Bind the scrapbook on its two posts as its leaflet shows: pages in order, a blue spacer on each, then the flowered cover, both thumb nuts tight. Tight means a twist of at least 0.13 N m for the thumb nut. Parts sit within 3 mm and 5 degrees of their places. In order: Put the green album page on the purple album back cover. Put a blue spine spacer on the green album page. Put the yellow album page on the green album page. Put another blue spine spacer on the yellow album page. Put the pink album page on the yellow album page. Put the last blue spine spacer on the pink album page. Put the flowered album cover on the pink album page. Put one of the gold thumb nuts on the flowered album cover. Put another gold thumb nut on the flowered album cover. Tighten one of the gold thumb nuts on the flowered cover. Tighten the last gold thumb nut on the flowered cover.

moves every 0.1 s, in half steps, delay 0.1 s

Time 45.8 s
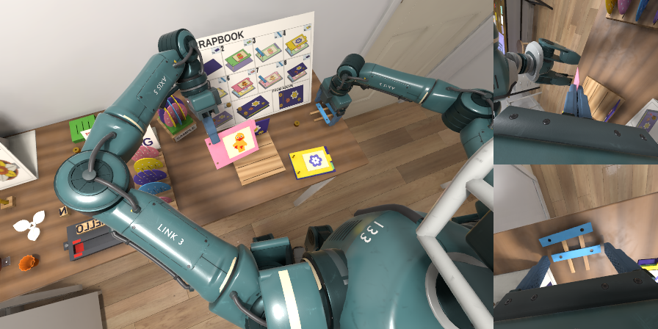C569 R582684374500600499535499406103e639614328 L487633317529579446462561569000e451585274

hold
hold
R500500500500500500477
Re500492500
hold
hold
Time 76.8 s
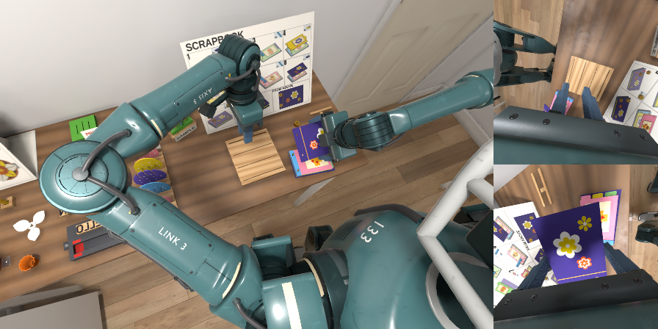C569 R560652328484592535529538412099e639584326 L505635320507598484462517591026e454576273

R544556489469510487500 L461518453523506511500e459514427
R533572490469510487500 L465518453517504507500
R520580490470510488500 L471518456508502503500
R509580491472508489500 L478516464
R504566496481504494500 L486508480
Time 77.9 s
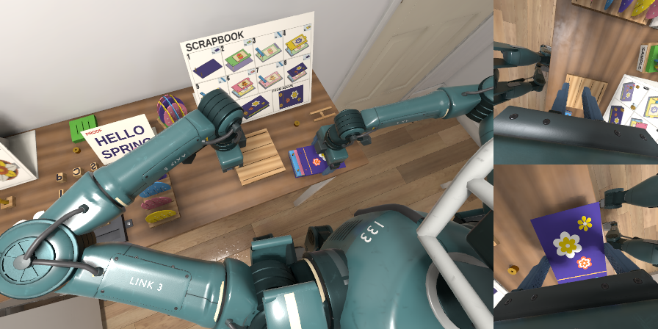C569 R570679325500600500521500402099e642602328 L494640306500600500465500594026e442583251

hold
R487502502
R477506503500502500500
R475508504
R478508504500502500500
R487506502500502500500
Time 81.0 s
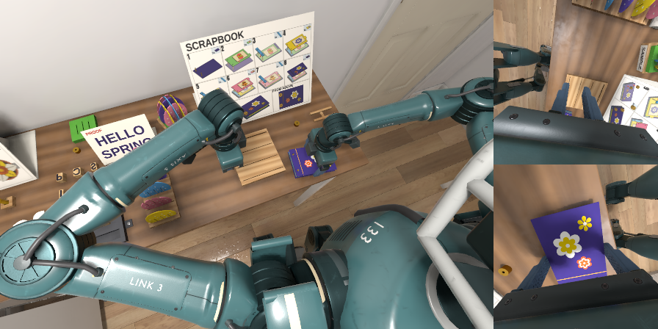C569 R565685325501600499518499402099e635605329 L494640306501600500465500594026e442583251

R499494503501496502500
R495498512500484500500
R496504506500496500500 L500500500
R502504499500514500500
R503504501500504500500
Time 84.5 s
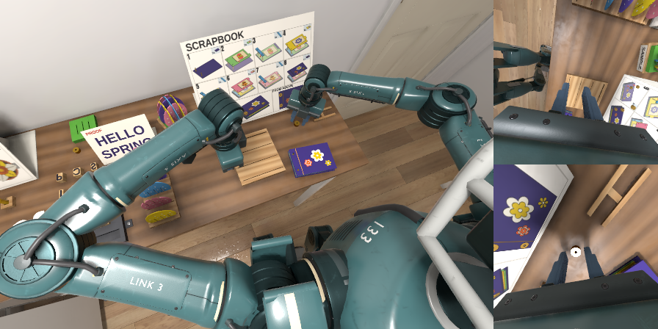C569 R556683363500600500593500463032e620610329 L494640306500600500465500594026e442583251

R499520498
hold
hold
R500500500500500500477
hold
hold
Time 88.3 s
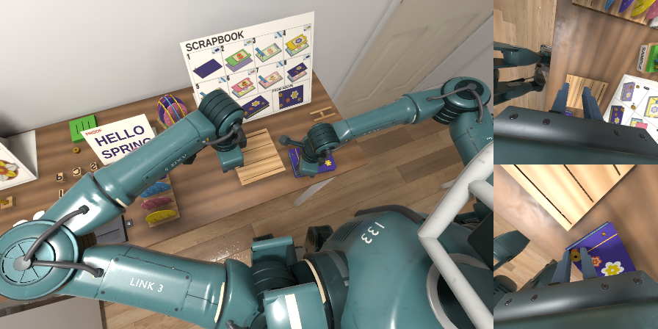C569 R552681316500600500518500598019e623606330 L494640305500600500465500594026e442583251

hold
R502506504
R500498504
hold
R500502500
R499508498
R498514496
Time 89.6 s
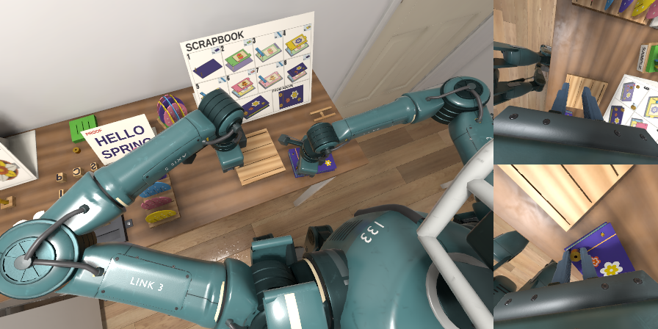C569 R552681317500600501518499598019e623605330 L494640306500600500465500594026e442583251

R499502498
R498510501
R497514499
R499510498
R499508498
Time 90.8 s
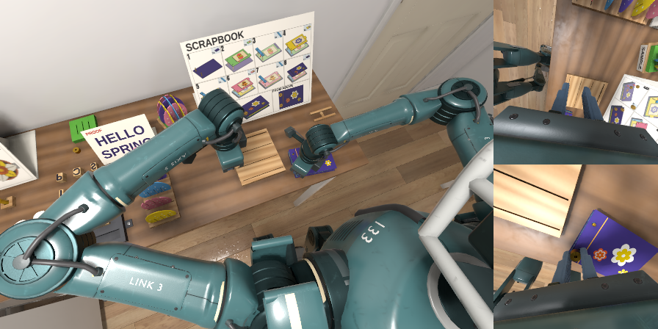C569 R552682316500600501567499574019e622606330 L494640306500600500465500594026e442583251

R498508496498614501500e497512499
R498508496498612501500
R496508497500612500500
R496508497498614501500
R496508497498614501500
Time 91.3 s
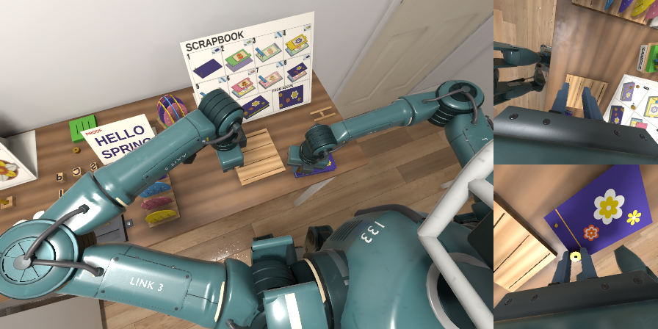C569 R552682315501600500597499477019e622608330 L494640306500600500465500594026e442583251

R497508499500614500500
R496508497500614500500
R497508499500612500500
R498506501500612500500
R498506501501614502500
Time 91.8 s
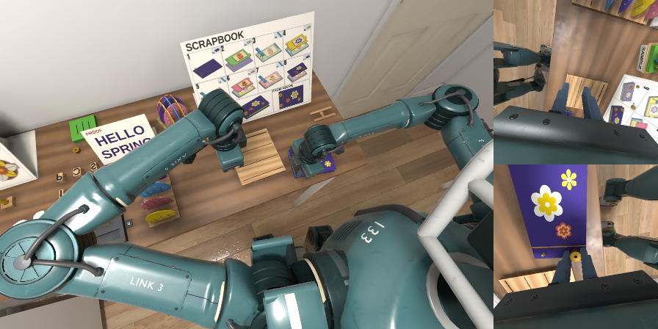C569 R551682315500600500527500404019e623612329 L494640305500600500465500594026e442583251

R498506501501614502500e502510499
R498506501500614500500
R498506501500614500500
R501506502500614500500
R501506502500612500500
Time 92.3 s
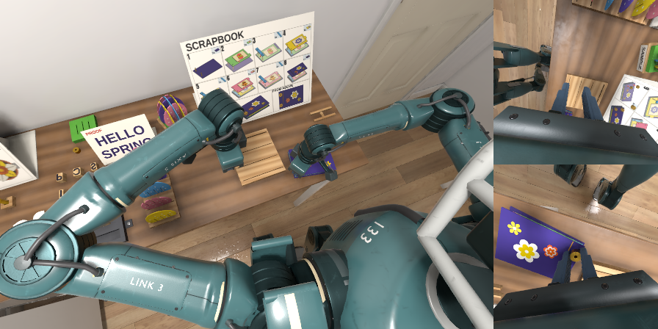C569 R550682315500600500428500430019e623614329 L494640305500600500465500594026e442583251

R503508501500614500500
R504508503500614500500
R504508503500614500500
R504508503500614500500e505516497
R504508503500614500500e504510498
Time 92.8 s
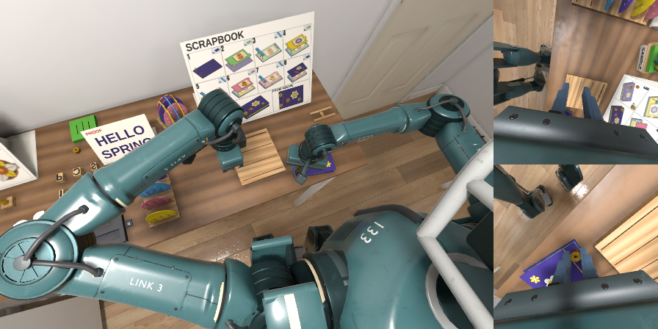C569 R550682316499600500404499529019e625619328 L494640305501600500465500594026e442583251

R505506502499606498500e505514497
R505506502499568498500
hold
hold
hold
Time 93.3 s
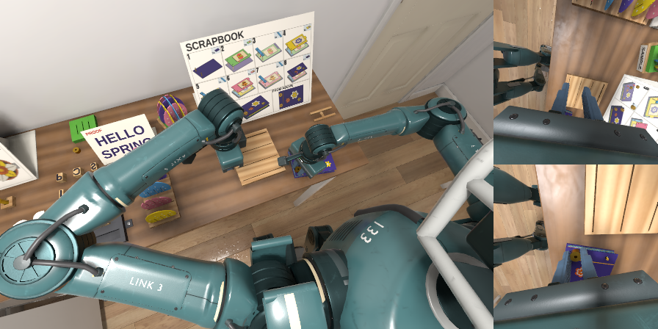C569 R551682316499600500447499585019e625621328 L494640305501600500465500594026e442583251

R503506501500502500514
R503506501500502500509
R503504501
hold
R501486502
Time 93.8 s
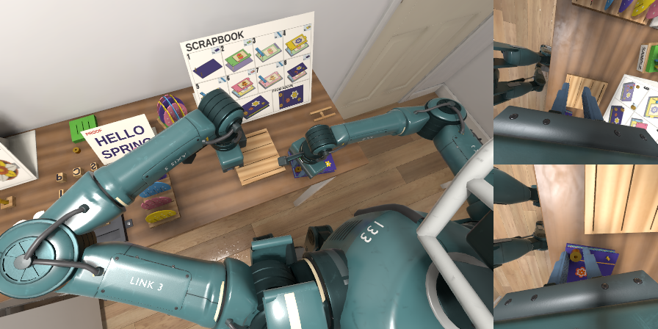C569 R551683316499600500448499585028e626621328 L494640306501600500465500594026e442583251

R498464501
R496448502
R496448500
R498462501
R500482500
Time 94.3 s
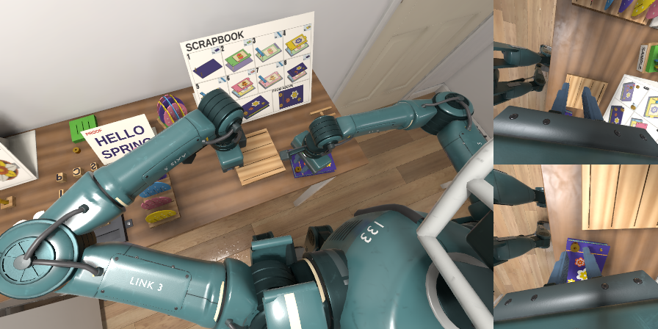C569 R551673316499600501448499585028e625617329 L494640306500600500465500594026e442583251

hold
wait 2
B499502499
B499506494
B500512487
B500518481
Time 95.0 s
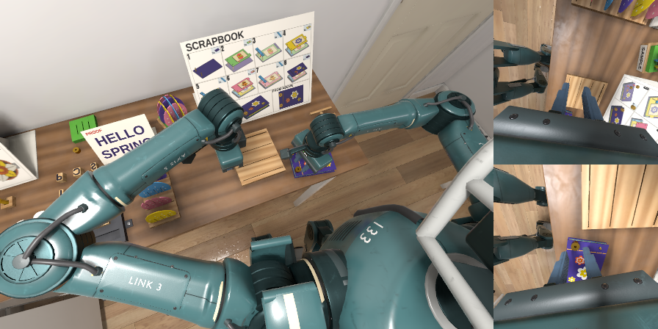C569 R551671316499600500448499585028e625616328 L494640306500600500465500594026e441583252

B499524476
B499528471
B499531467
B499533465
B500534465
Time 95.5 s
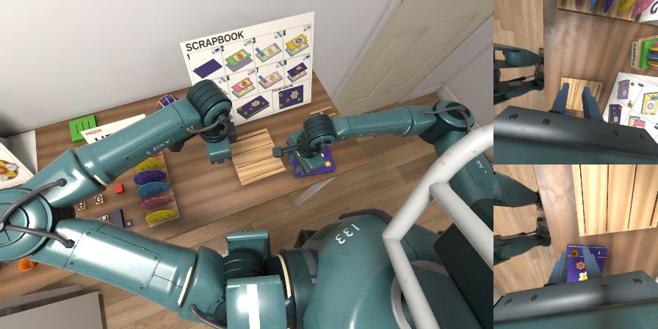C569 R546671316499600501456499590028e621616320 L489640310500600500473500596026e430583263

B500534465
B499532466
B499529469
B500526474
B500521479
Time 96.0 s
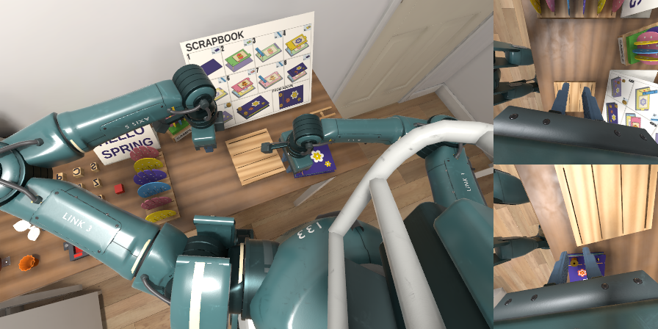C569 R539671316500600501469499595028e615616311 L482640319501600500488500599026e418583278

B499515484
B499508490
hold
hold
hold
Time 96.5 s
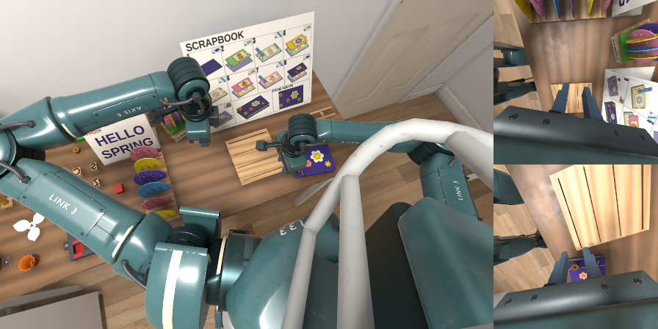C569 R537671316500600501474499597028e612616307 L479640322501600500493500600026e414583285

hold
R521504505499500507500 L457506504500490500514
R543510510496502515500 L415510509500478500500
R555512515494504523500 L401512507500468500500
R561512519491504531500 L398514506500460500500
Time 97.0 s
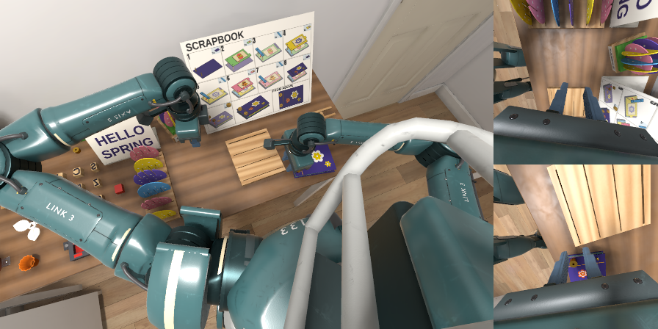C569 R541672317494600499475499597028e619617305 L471641323501600500485500599035e409589279

R565514519490504534500 L398516506498454501500
R566514516492504533500 L399518508499452503500
R565512519492504533500 L397520509499454503500
R566512521492504533500 L395520510501454502500
R566512521492504533500 L395518510501454502500
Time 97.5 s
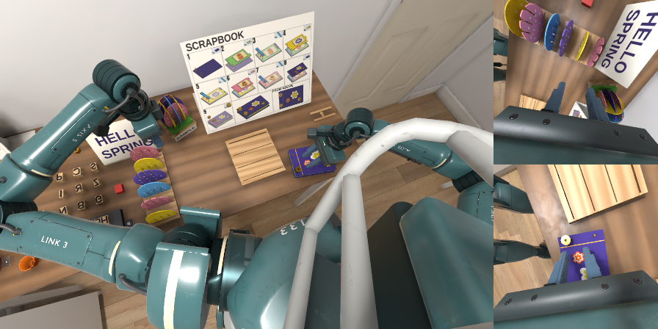C569 R559675322464593492479500598028e643624287 L443646325501600500446501584040e402603263

R565514519494504532500 L394518508499454503500
R555512515496504527500 L395516510499454503500
R544512512496502520500 L396512512500454500500
R524518508 L397510509500454500500
R510524502499500503500 L397512509499454503500
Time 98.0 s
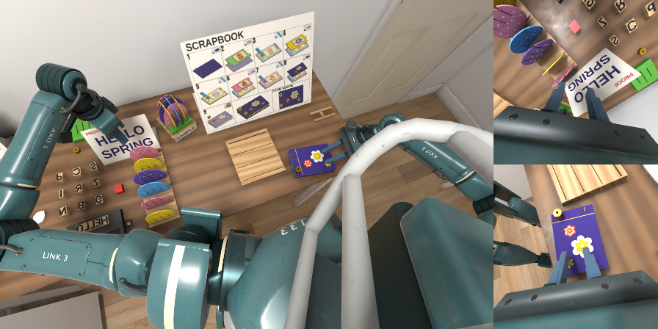C569 R575679327440579489482500598028e654628273 L414650328501600500416501554040e401609255

R500518500 L394512508499454503500
R499512498 L391512510501454502500
R499512498 L394514511501454502500
L396516512501454502500
L397520509499454503500
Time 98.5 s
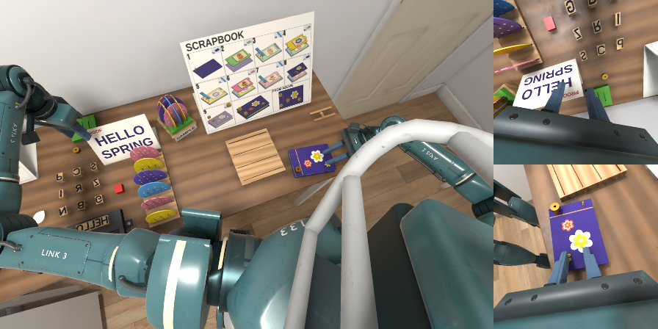C569 R576681327438578489482499598028e654630272 L388653330501600500401501517040e401607258

L403530508499454503500
L427554510501462502500
L454574512501474502500
L479572506501488502500
L496556502501496502500
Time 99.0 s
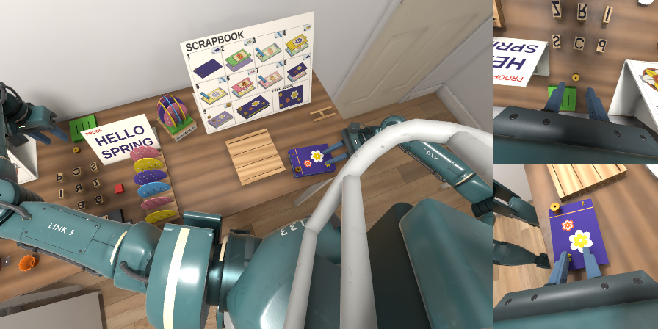C569 R576681327438578489482499598028e654630272 L364666332501600500403501476040e404603270

L503530501
L501510502
hold
hold
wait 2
L502500504
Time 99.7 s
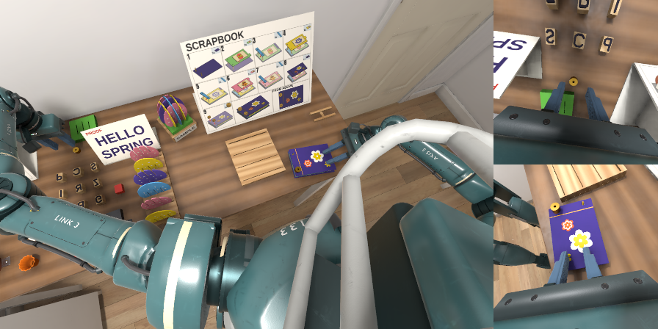C569 R576681327438578489482499598028e654630272 L363673332500600500403500474040e404604271

hold
L502500504
hold
hold
hold
L504516504500500500495
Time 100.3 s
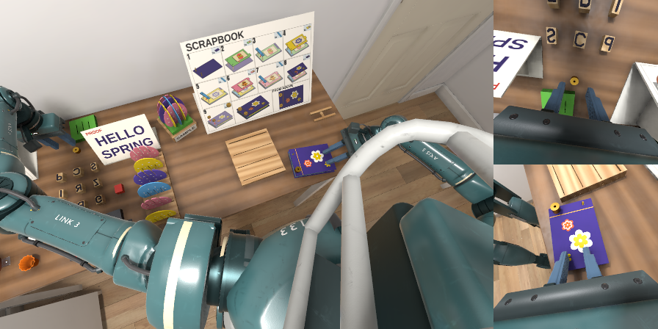C569 R576681327438578489482499598028e654630272 L363673333500600500403500474040e404604272

L506532508
L505538506
L504534503
L501520502
hold
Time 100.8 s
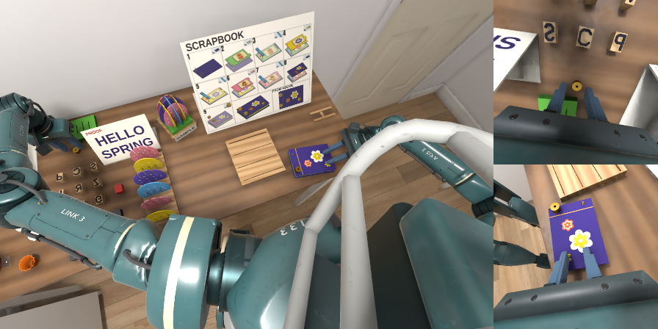C569 R576681327438578489482499598028e654630272 L365681334500600500403500475035e405606274

L501502502
hold
L501502502500500500497
L498510501
L496522500
L497526499
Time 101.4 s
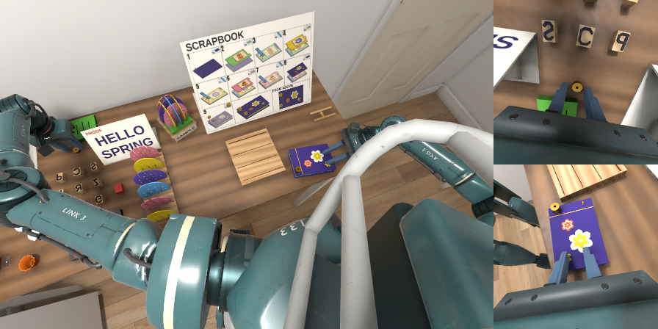C569 R576681327438578489482499598028e654630272 L364683334500600500403500474032e406606275

L500524500
L500516500
hold
hold
L501502502500500500477
hold
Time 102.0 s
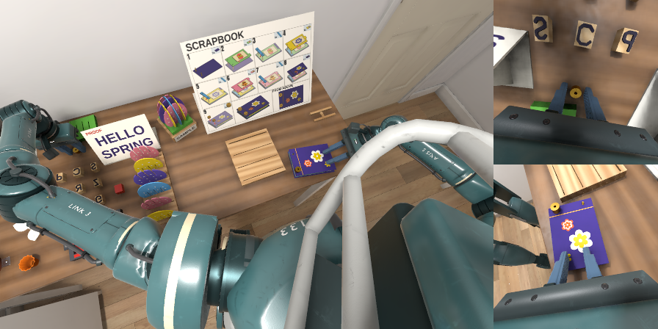C569 R576681327438578489482499598028e654630272 L364687334500600500403500474032e406608277

hold
hold
hold
hold
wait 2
L499468503500498500500
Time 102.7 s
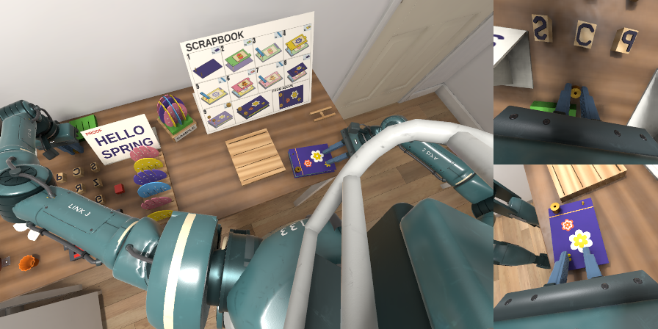C569 R576681327438578489482499598028e654630272 L364687334500600500403500474018e406608277

L498432501500494500500
L497406499500490500500
L498396501498488501500
L499390503498486501500
L503392501499486498500
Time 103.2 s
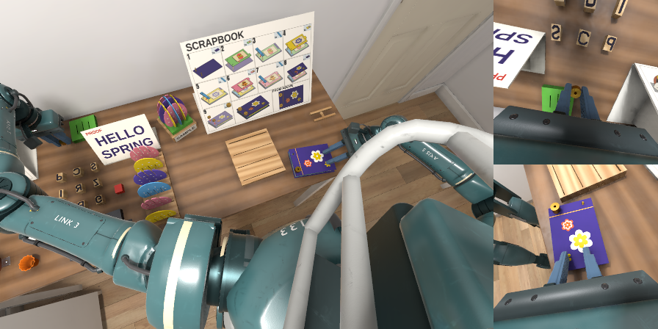C569 R576681327438578489482499598028e654630272 L363668334499600500405500468018e404604271

L516402496499486498500
L537416493498486501500
L570454496498488501500
L597490501497488499500
L607512500497486499500
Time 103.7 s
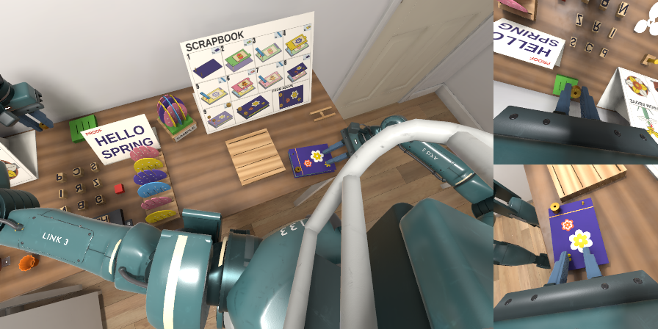C569 R576681327438578489482499598028e654630272 L372645333499600501410499456018e402602265

L608518497499486498500
L610522496499486498500
L612522500499486498500
L611520503499486498500
L612520504501486497500
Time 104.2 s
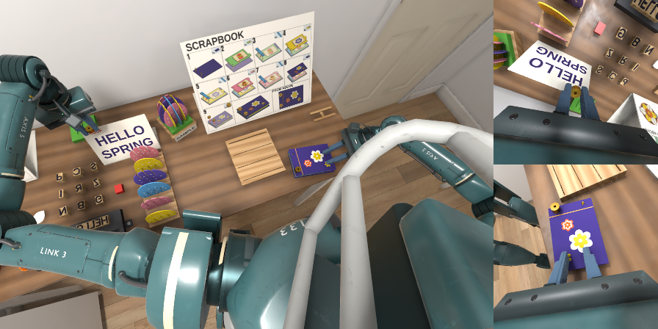C569 R576681327438578489482499598028e654630272 L398649333499600500416499446018e401606258

L606520503499488498500
L603518500499488498500
L606518498499486498500
L608518497499486498500
Re498504501 L607516500499488498500e511478544
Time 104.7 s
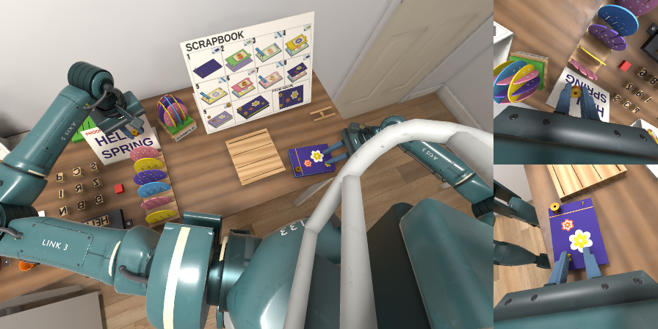C569 R576681327438578489482499598028e654630272 L430654333499600500425499434018e402604263

L606516501499488498500e514472551
L602512503499486498500e520472557
L601518501499486498500e529474566
L600518499500486500500
L601518496500486500500
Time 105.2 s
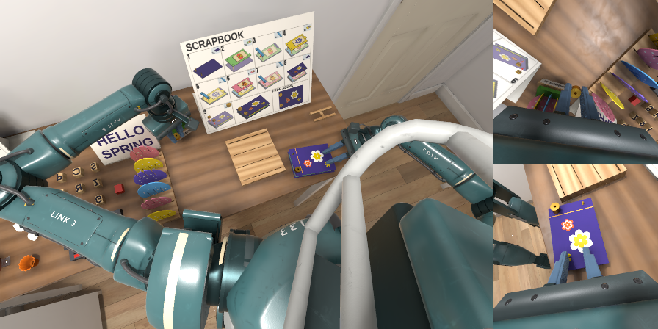C569 R576681327438578489482499598028e654630272 L458658332499600499433499425018e407597278

L604518497501486497500
L607516500501486497500
L606514503499488498500e566478579
L604514502500488500500
L601514501500486500500
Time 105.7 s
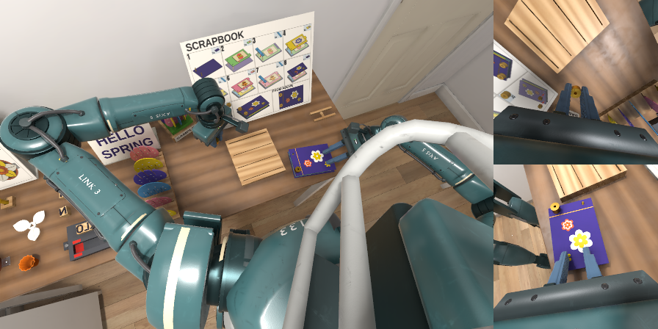C569 R576681327438578489482499598028e654630272 L487663332500600499443499418018e421592299

L604518497499486498500
L606518496499486498500
L607518496502486499500e597498555
L607520500502486499500e602500547
L606520503500488500500
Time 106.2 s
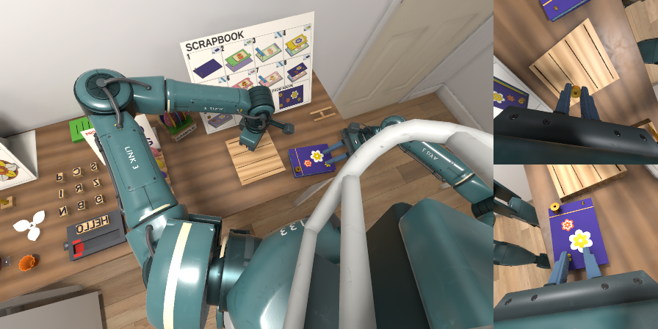C569 R576681327438578489482499598028e654630272 L516667331499600499455499411018e446591316

L605518499499488498500
L601516496501488497500
L597516496502490499500
L589518498500492500500
L560526499
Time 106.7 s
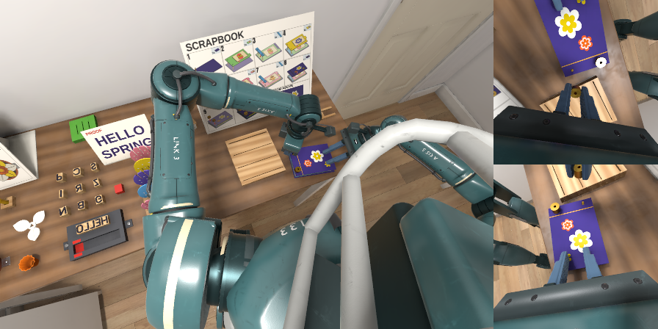C569 R576681327438578489482499598028e654630272 L544672330500600499465499406018e473594324

L530532501
L509522500
L503508501
hold
hold
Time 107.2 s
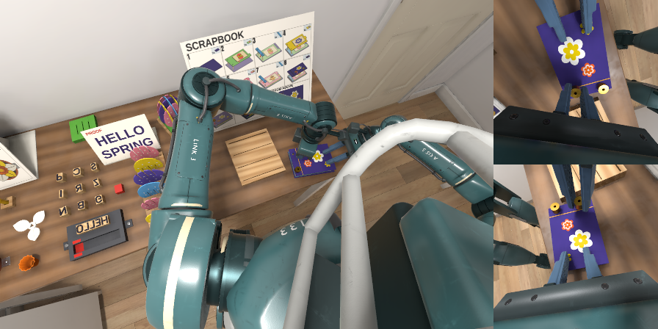C569 R576681327438578489482499598028e654630272 L553678329500600499467499406018e482599325

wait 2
L490504503
L481508507
L478508509
L480508510
L487508506
